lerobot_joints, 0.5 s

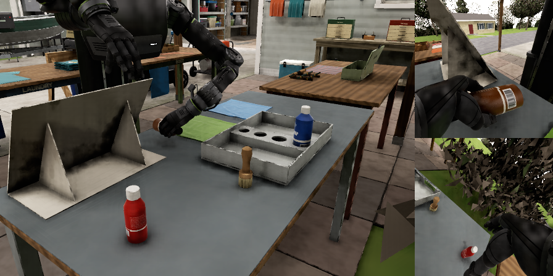R joints 3 129 -13 126 91 -30 44, 440 -361 1139, 0 0 -100, 100 0 0, 81, tips 13 -10 103, 18 89 104, 3 89 105, -11 90 102, -24 88 86. L joints 48 27 -88 101 100 -65 -31, 242 -12 861, -57 14 -81, 24 97 0, 40, tips 13 -15 105, 18 -69 105, 3 -66 105, -10 -62 102, -23 -62 92. Torso joints 794. Base. Camera 979 -810 1260, -54 76 -37, 82 58 0
{"right_j1.pos": 2.9, "right_j2.pos": 128.8, "right_j3.pos": -13.1, "right_j4.pos": 126.4, "right_j5.pos": 90.9, "right_j6.pos": -30.1, "right_j7.pos": 43.9, "right_grip.pos": 100, "right_thumb_x.pos": 12.5, "right_thumb_y.pos": -10.3, "right_thumb_z.pos": 103.3, "right_index_x.pos": 17.8, "right_index_y.pos": 89.0, "right_index_z.pos": 104.3, "right_middle_x.pos": 3.3, "right_middle_y.pos": 89.5, "right_middle_z.pos": 105.3, "right_ring_x.pos": -10.6, "right_ring_y.pos": 89.9, "right_ring_z.pos": 102.2, "right_little_x.pos": -23.7, "right_little_y.pos": 87.8, "right_little_z.pos": 85.8, "left_j1.pos": 48.1, "left_j2.pos": 27.5, "left_j3.pos": -87.9, "left_j4.pos": 100.6, "left_j5.pos": 100.0, "left_j6.pos": -65.4, "left_j7.pos": -31.4, "left_grip.pos": 49, "left_thumb_x.pos": 13.4, "left_thumb_y.pos": -15.2, "left_thumb_z.pos": 104.5, "left_index_x.pos": 18.3, "left_index_y.pos": -68.9, "left_index_z.pos": 105.4, "left_middle_x.pos": 3.4, "left_middle_y.pos": -66.2, "left_middle_z.pos": 105.0, "left_ring_x.pos": -10.2, "left_ring_y.pos": -62.1, "left_ring_z.pos": 101.7, "left_little_x.pos": -23.4, "left_little_y.pos": -61.9, "left_little_z.pos": 92.0, "t1.pos": 794.5, "forward.pos": 0.0, "left.pos": 0.0, "turn_left.pos": 0.0}

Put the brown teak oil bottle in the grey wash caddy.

{"right_j1.pos": 2.9, "right_j2.pos": 128.8, "right_j3.pos": -13.1, "right_j4.pos": 126.4, "right_j5.pos": 90.8, "right_j6.pos": -30.1, "right_j7.pos": 44.0, "right_grip.pos": 100, "right_thumb_x.pos": 12.5, "right_thumb_y.pos": -10.3, "right_thumb_z.pos": 103.3, "right_index_x.pos": 17.8, "right_index_y.pos": 89.0, "right_index_z.pos": 104.3, "right_middle_x.pos": 3.3, "right_middle_y.pos": 89.5, "right_middle_z.pos": 105.3, "right_ring_x.pos": -10.6, "right_ring_y.pos": 89.9, "right_ring_z.pos": 102.2, "right_little_x.pos": -23.7, "right_little_y.pos": 87.8, "right_little_z.pos": 85.8, "left_j1.pos": 50.6, "left_j2.pos": 32.2, "left_j3.pos": -87.3, "left_j4.pos": 108.6, "left_j5.pos": 95.0, "left_j6.pos": -63.3, "left_j7.pos": -27.7, "left_grip.pos": 31, "left_thumb_x.pos": 17.6, "left_thumb_y.pos": -56.9, "left_thumb_z.pos": 86.5, "left_index_x.pos": 17.0, "left_index_y.pos": -41.3, "left_index_z.pos": 98.4, "left_middle_x.pos": 4.0, "left_middle_y.pos": -53.5, "left_middle_z.pos": 101.8, "left_ring_x.pos": -10.0, "left_ring_y.pos": -58.6, "left_ring_z.pos": 100.9, "left_little_x.pos": -22.5, "left_little_y.pos": -59.9, "left_little_z.pos": 92.0, "t1.pos": 794.6, "forward.pos": 0.2, "left.pos": -0.1, "turn_left.pos": 0.0}
